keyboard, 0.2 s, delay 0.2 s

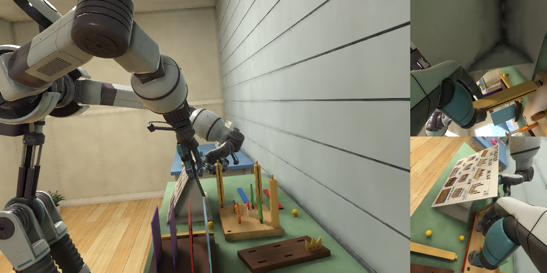R -65 258 1157, 14 97 -18, 20 15 97, 48, tips 22 24 154, 30 92 155, 5 92 155. L 29 300 1377, 8 29 -95, 100 0 8, 19, tips 22 -37 153, 30 -76 154, 6 -77 154. Base. Camera 1252, -1 11 99, 100 9 0

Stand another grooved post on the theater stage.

L> x15
